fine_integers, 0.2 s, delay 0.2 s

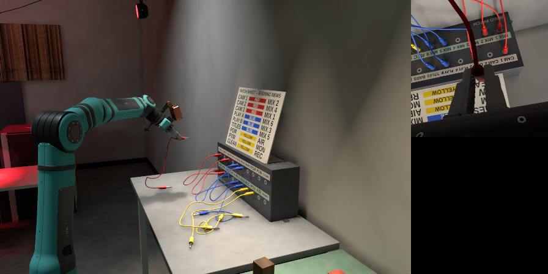R 503 607 286, 71 14 -70, -19 98 0, 13. Camera 386 -944 604, 15 97 -20, 99 -16 -1
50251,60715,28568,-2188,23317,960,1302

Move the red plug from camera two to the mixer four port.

58617,57656,18773,-2186,23243,958,0
